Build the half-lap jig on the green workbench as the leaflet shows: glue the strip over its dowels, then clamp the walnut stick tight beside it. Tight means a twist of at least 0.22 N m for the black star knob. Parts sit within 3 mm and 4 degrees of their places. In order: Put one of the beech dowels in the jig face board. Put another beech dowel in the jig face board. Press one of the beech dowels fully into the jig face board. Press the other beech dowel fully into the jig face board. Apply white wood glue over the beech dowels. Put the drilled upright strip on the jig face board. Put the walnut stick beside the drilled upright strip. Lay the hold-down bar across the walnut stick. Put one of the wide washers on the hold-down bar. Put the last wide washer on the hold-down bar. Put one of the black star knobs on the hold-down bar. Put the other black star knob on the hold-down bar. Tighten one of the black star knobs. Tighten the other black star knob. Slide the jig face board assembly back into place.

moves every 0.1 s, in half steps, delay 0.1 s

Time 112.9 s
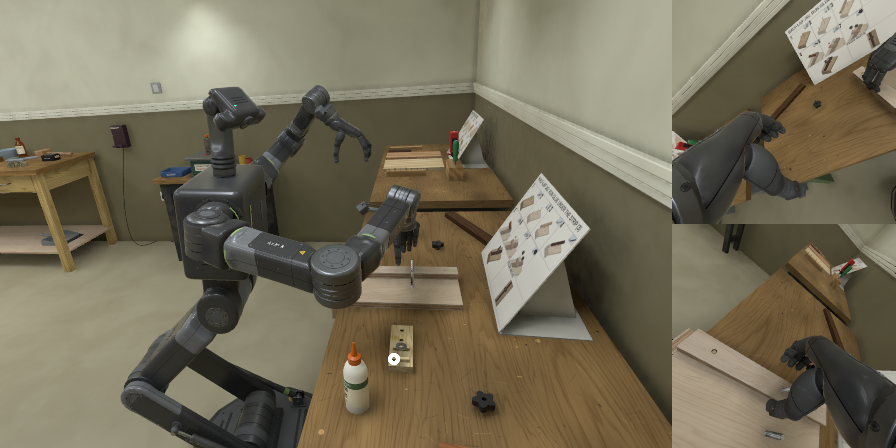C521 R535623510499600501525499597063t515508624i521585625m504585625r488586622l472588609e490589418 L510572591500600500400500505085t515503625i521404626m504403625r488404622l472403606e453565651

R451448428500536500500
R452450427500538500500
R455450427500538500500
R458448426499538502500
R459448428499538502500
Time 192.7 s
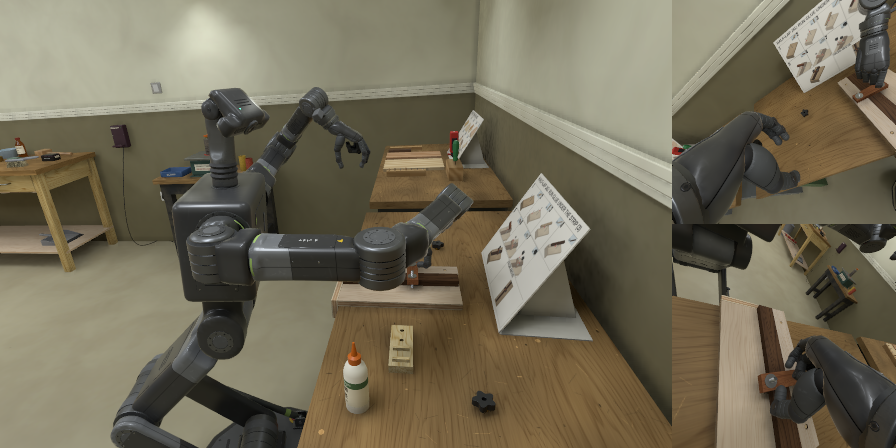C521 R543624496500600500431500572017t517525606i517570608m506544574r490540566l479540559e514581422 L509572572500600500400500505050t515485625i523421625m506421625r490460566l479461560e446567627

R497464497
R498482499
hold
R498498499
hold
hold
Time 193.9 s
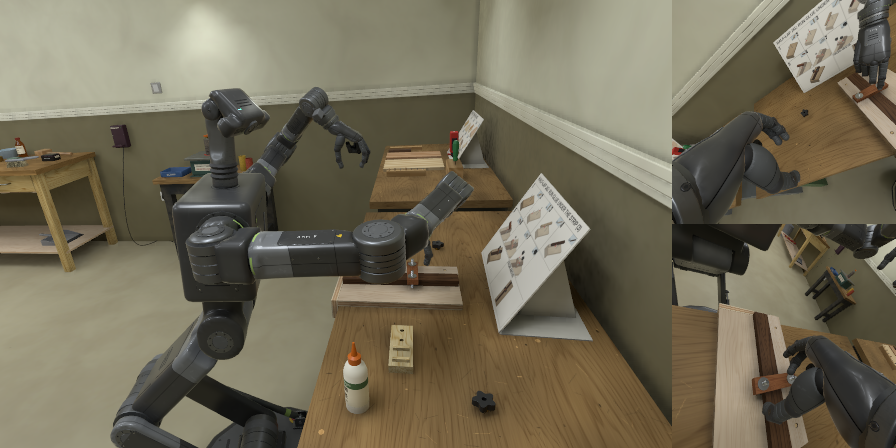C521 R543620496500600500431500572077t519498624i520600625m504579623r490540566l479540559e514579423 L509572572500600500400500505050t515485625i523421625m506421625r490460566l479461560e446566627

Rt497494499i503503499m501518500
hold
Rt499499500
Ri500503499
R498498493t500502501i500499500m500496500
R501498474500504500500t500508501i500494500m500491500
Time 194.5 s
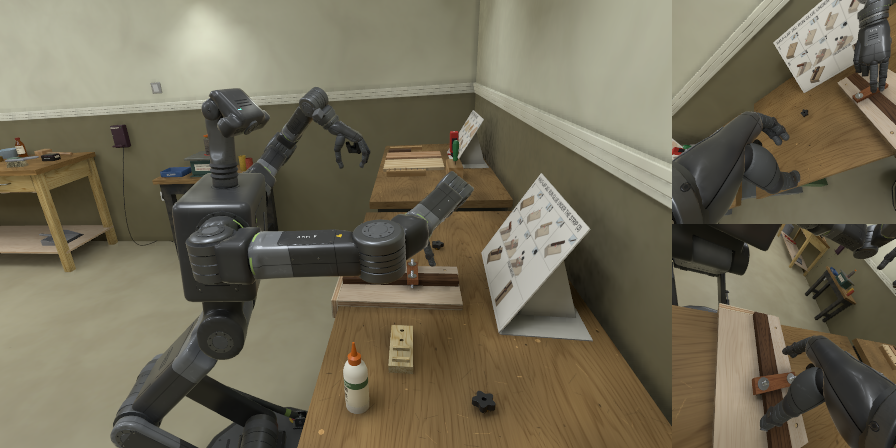C521 R543620496500600500431500572096t515488623i524603625m506606625r490540566l479540559e514579422 L509572572500600500400500505050t515485625i523421625m506421625r490460566l479461560e446566627

R505498449500508500500t500512501i500490500m500487500
R507498422500512500500t500513501m500487500e484498436
R509498404500514500500i500492499m500487500e479498424
R512496394500518500500i500490500m500489501e473500418
R514498393500518500500t500503498i500496500m500495500e469504423
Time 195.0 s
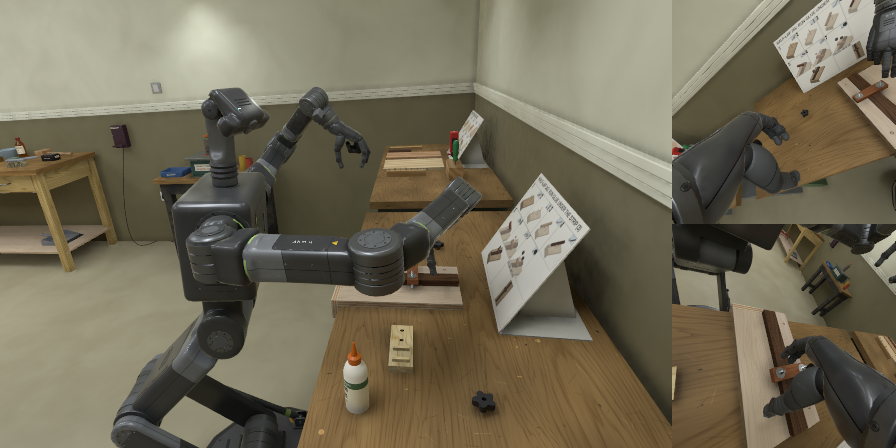C521 R545620479500600500438500578070t515503626i523589625m506587625r490540566l479540559e509580406 L509573572500600500400500505050t515485625i523421625m506421625r490460566l479461560e446567627

R513496390500518500500t500508499i500495500m500497500e465500427
R509500389499518502500t500502500i500498500m500498500e462502430
R508500387499518502500t500508500i500493499m500494499r500500498l500500498e460502433
R509500386500518500500t500503500i500499500m501500500r500500501l500499500e459502438
R512500386500518500500t500508500i500497500m500497500r500500499e459500446
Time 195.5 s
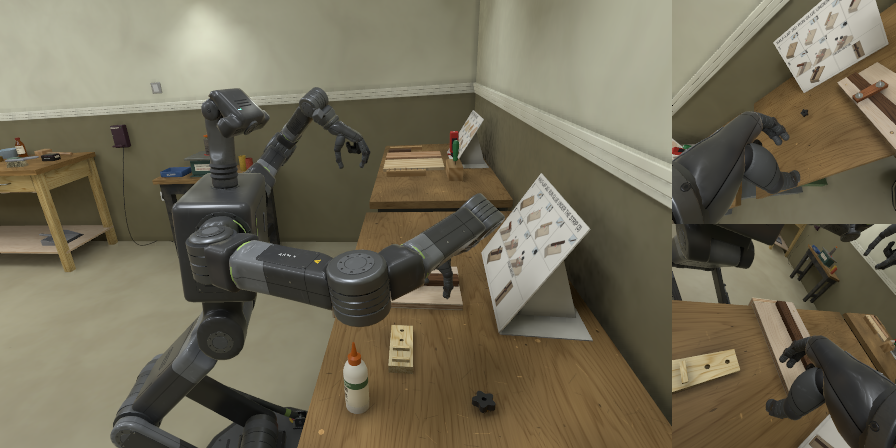C521 R548620454500600500450500587059t515508625i523582625m506581625r490540565l478540559e502580391 L509573572500600500400500505050t515485625i523421625m506421625r490460566l479461560e446567627

R512502389500518500500t499500500i500502501m500503501r500500501e463502454
R512504389500518500500i500501500e467502461
R513504387500518500500m500502500e469502465
R515506388500518500500e474500472
R512506391497518500500t500499500
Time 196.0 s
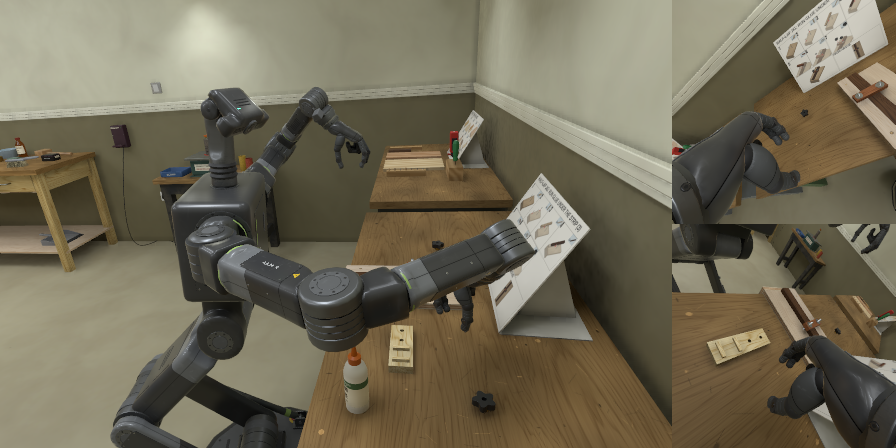C521 R552621424500600501465499594055t515512625i523582625m506582626r490540566l478539559e492581379 L509572572500600500400500505050t515485625i523421625m506421625r490460566l479461560e446566627

R512504391497518500500
R512508394500518500500
R511524411500514500500
R508540436498510499500
R503548466
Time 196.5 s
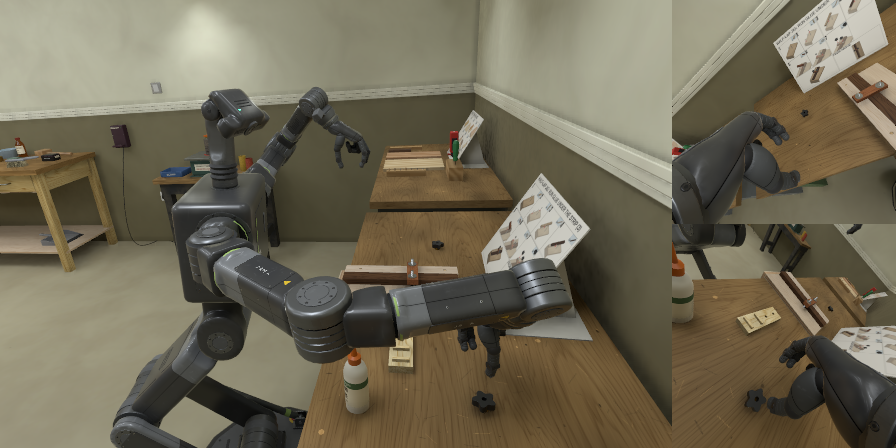C521 R555624397500600501480499598056t515511625i523582625m506582625r490540566l478539559e488582376 L509572572500600500400500505050t515485625i523421625m506421625r490460566l479461560e446567627

R501546490e500512500
R499540502
R499530504
R497518503
hold
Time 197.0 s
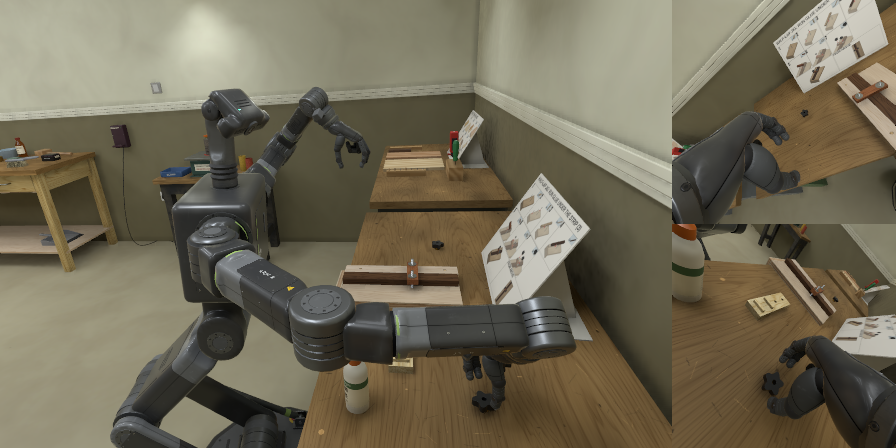C521 R556636393500600500482500598056t515511625i523582625m506582625r490540566l478539559e488586376 L509572572500600500400500505050t515485625i523421625m506421625r490460566l479461560e446567627

R498496499500502500500
R500496500
R499496502500500500500
R499498502
hold
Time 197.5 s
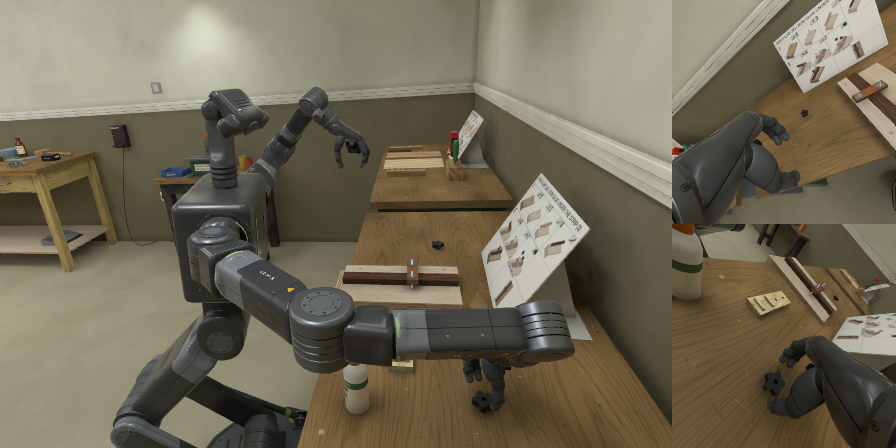C521 R556636393500600500483500598056t515511625i523582625m506582625r490540566l478539559e488586376 L509572572500600500400500505050t515485625i523421625m506421625r490460566l479461560e446567627

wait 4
R499498502
hold
R499498502
R499498502
hold
hold
R500506500
R500516500
R500520500
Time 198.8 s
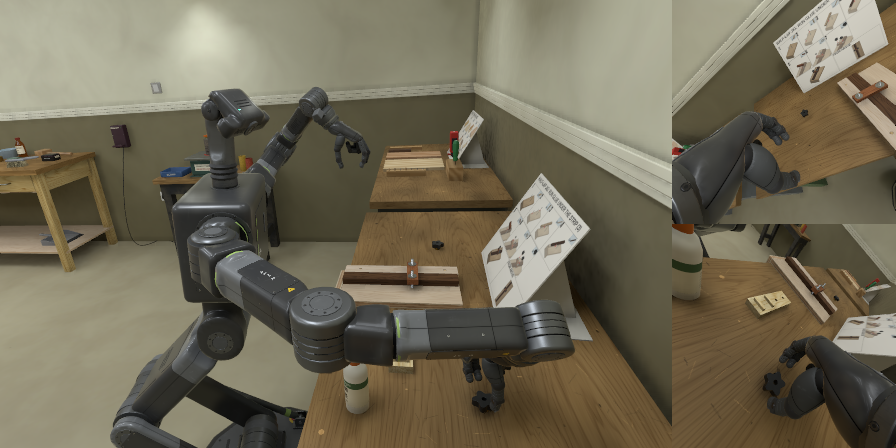C521 R556638393500600500483500598056t515511625i523582625m506582625r490540566l478539559e489587376 L509572572500600500400500505050t515485625i523421625m506421625r490460566l479461560e446567627

R500518500
R500514500
R500510500
hold
R498500499
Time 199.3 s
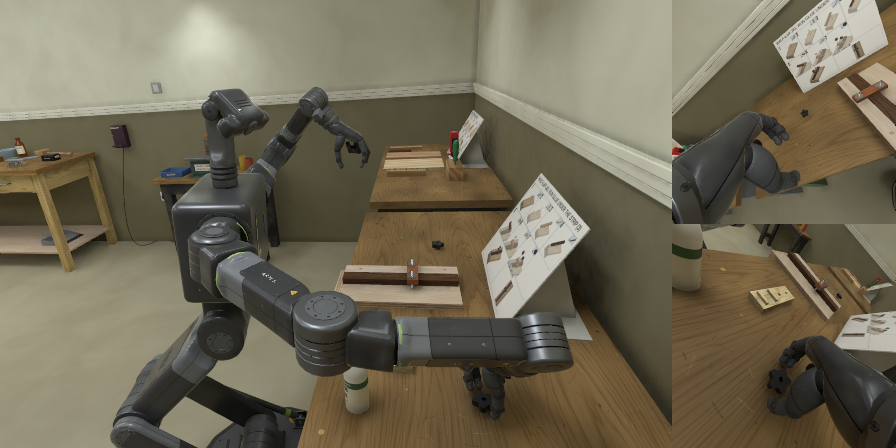C521 R556642393500600500483500598056t515511625i523582625m506582625r490540566l478539559e489588377 L509572572500600500400500505050t515485625i523421625m506421625r490460566l479461560e446567627

hold
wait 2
Rt500505500i500495500m500495500
R499498502
Rt500505500i500495500m500495500
Rt500504500i500495500m500495500
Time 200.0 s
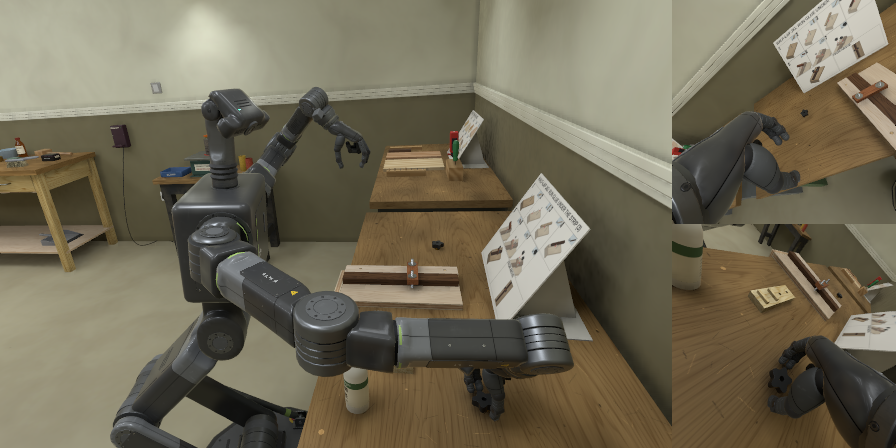C521 R556642393500600500483500598048t515515625i523578625m506578625r490540566l478539559e489589377 L509572572500600500400500505050t515485625i523421625m506421625r490460566l479461560e446567627

Rt500504500i500495500m500495500
Rt500504500i500495500m500495500
Rt500504500i500495500m500495500
Rt500505500i500495500m500495500
Rt500505500i500495500m500495500
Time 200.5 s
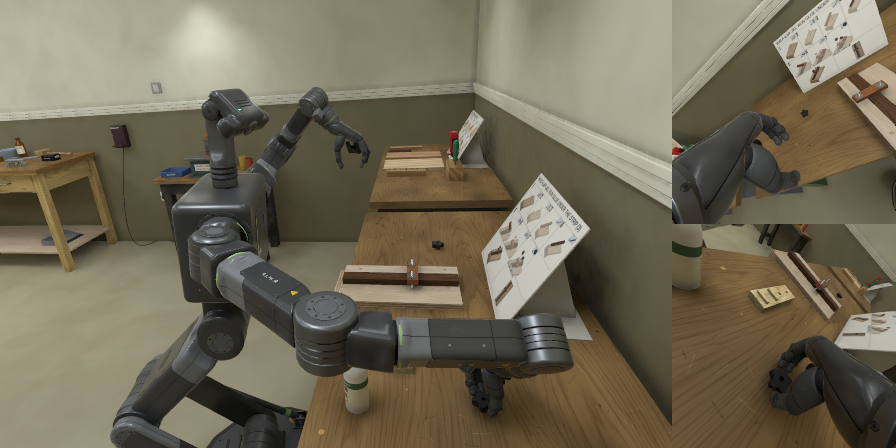C521 R556642393500600500483500598036t515520625i523571625m506571625r490540566l478539559e489589377 L509572572500600500400500505050t515485625i523421625m506421625r490460566l479461560e446567627

Rt500505500i500495500m500495500
Rt500500499i500499500m500495500
Rt501508498i500496499m500497499l501501500
Rt501517496i499493498m500494497r500500497l501501498
Rt502521495i499491498m500494497
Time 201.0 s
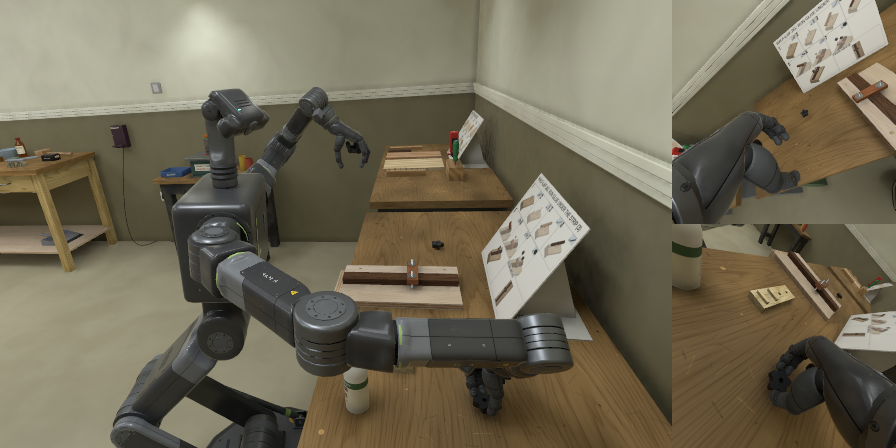C521 R556642393500600500483500598029t515523624i524567626m506566626r490540566l479539559e489589377 L509572572500600500400500505050t515485625i523421625m506421625r490460566l479461560e446567627

Ri498490497m500494497r500500497l501500497
Rt502519495i498488497m500493497r500500497
Rm500492497l500500498
Rt502519495r500500497l500500498
Ri498487496l500500498
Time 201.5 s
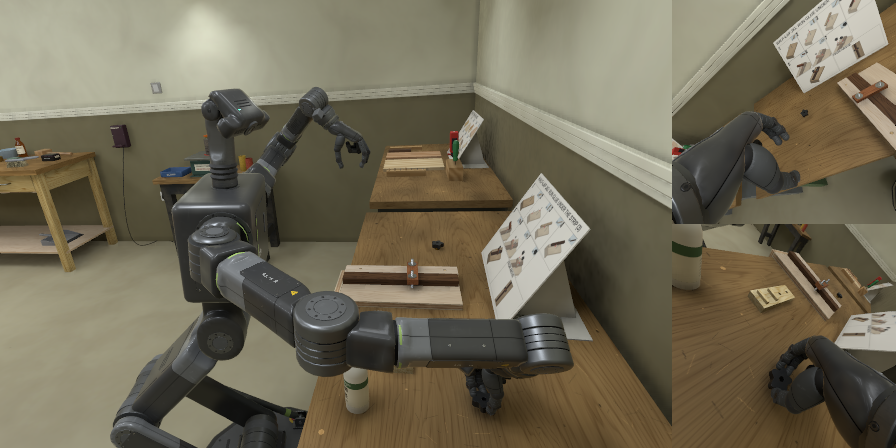C521 R556642393500600500483500598026t515525624i524568626m506565625r490540560l479539555e489589377 L509572572500600500400500505050t515485625i523421625m506421625r490460566l479461560e446567627

Rt502521494r500501497l500501498
R499490502r500501497l500501498
R500480500l500501498
R500470500
R497466503t503521494r500501499l500501499
R494454516500496500500
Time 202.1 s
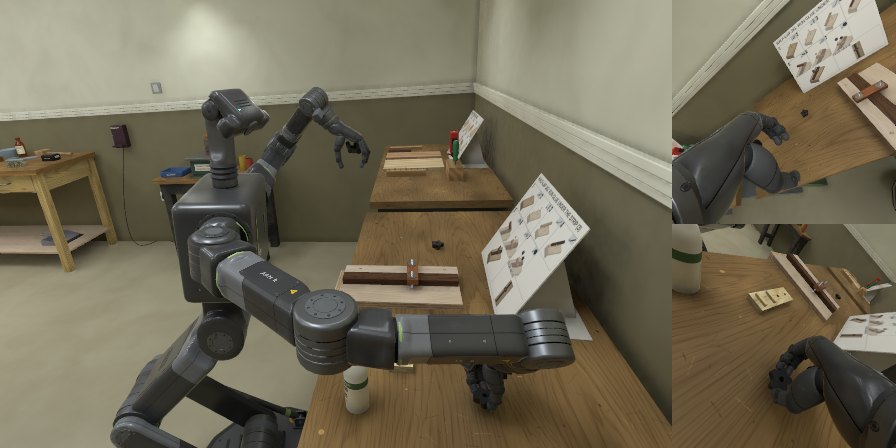C521 R557638393500600500483500598026t515525624i524567625m506564625r490541557l478541552e489587376 L509572572500600500400500505050t515485625i523421625m506421625r490460566l479461560e446567627

R491444532500492500500
R489450562500486500500r500501499e500478500
R485466590500482500500e505484504
R482478606500478500500e512492510
R481482611500478500500e517496517
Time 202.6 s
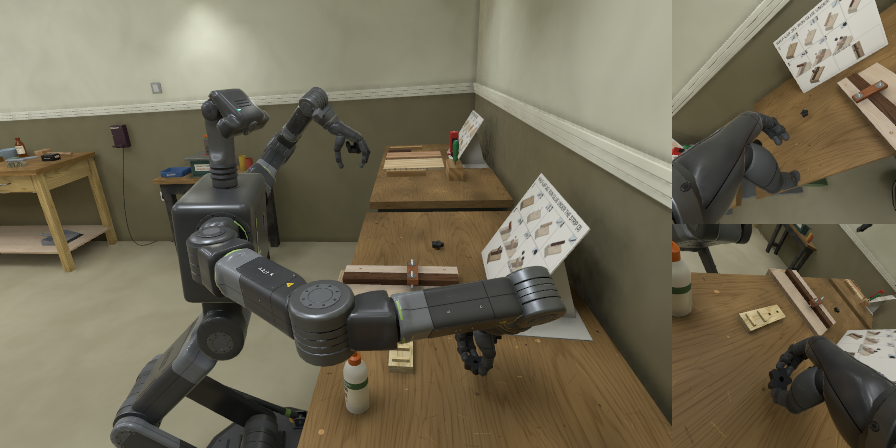C521 R554628408500600500472500596026t515525624i524567625m506564625r490542556l478541551e490583377 L509572572500600500400500505050t515485625i523421625m506421625r490460566l479461560e446567627

R484482608500478500500e523496525
R485484606500478500500e531496532
R485486606502476501500e534496537
R483482605502476501500e536496541
R484482608503476500500e537494548
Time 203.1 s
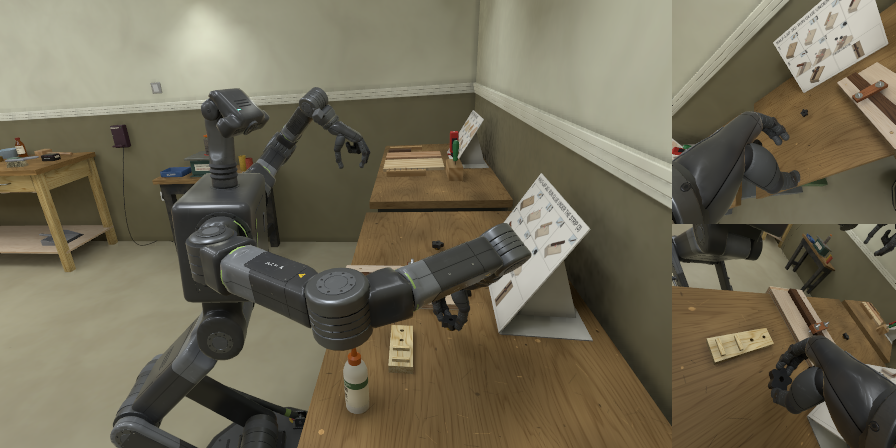C521 R551625433500600499455501589026t515526624i524567625m506564625r490542556l478541551e496582383 L509573572500600500400500505050t515485625i523421625m506421625r490460566l479461560e446567627

R482484606501478498500
R482482606500478500500
R482482603500478500500
R483482605500478500500e536490574
R482482606501476498500e534486580
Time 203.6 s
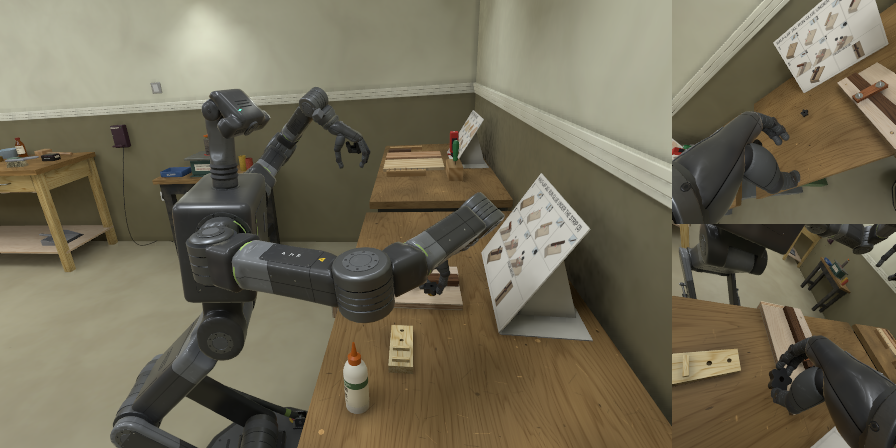C521 R546620464500600499436500577025t515526624i524567625m506564625r490542556l478541551e508580402 L509572572500600500400500505050t515485625i523421625m506421625r490460566l479461560e446567627

R482482606503476500500e532486586
R483486602502478501500e528492587
R484488592500480500500e522492585
R484492576501484498500
R488506548501490498500
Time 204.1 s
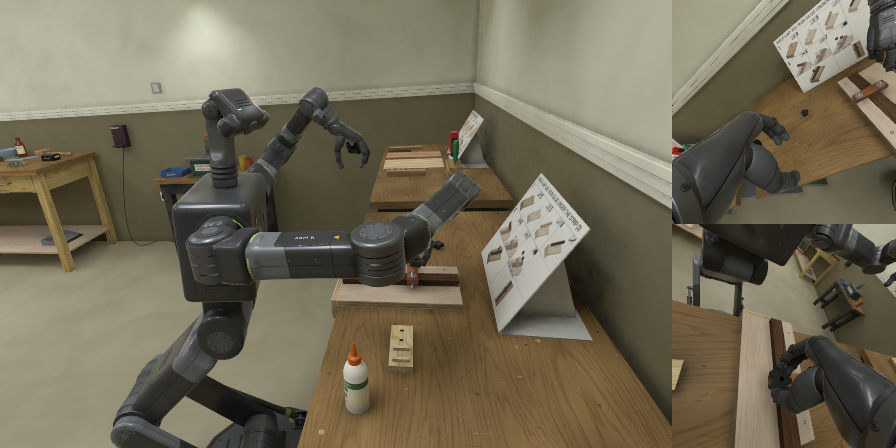C521 R543617490499600500422500562025t515526624i524567625m506564625r490542556l478541551e514577423 L509573572500600500400500505050t515485625i523421625m506421625r490460566l479461560e446566627

R493522520
R497526503
R498522499
R498514499t503521494i497486496m500493498r499501500
hold
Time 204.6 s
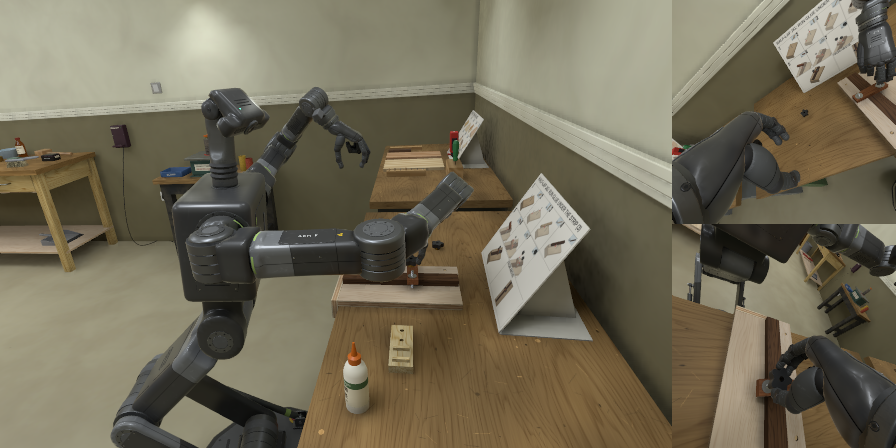C521 R542622495500600500420500560025t515526624i524567625m506564625r490542556l478541551e515581426 L509572572500600500400500505050t515485625i523421625m506421625r490460566l479461560e446566627

R498498499500498500500
hold
hold
hold
hold
hold
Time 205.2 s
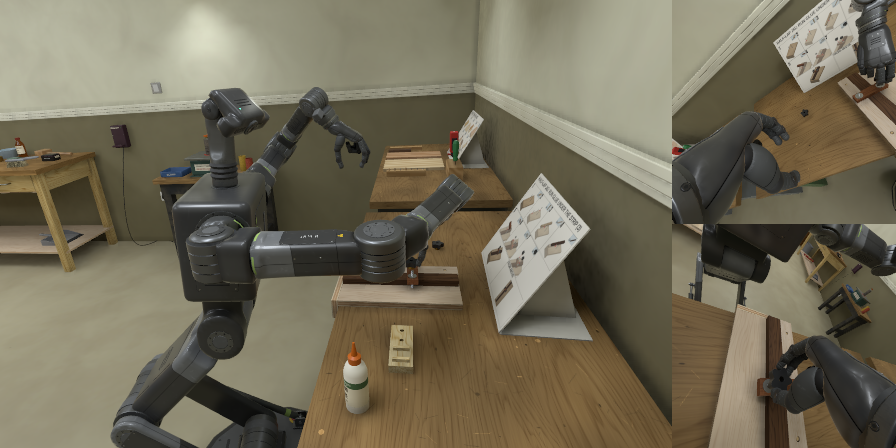C521 R542622495500600500420500559025t515526624i524567625m506564625r490543556l478542551e515581426 L509572572500600500400500505050t515485625i523421625m506421625r490460566l479461560e446566627

hold
R498496496
hold
hold
R497498497
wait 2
R500506500
R502510504
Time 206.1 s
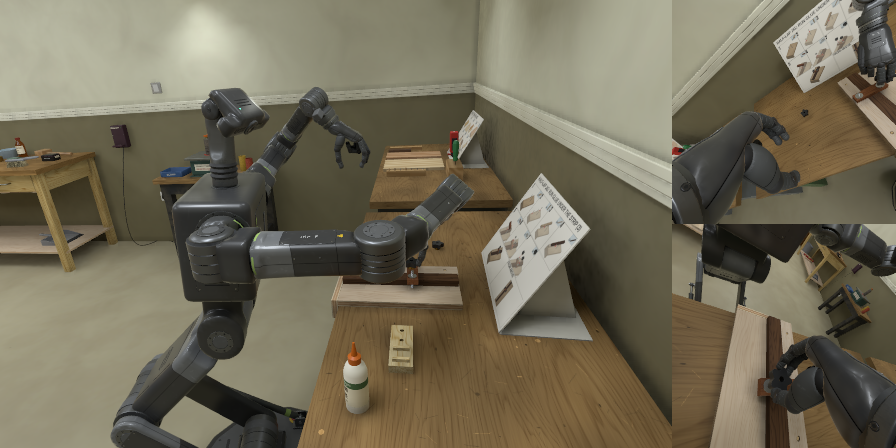C521 R542623495500600500420500559025t515526624i524567625m506564625r490543556l478542551e515581426 L509572572500600500400500505050t515485625i523421625m506421625r490460566l479461560e446566627

R502508504
hold
hold
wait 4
R498502499
R500506497
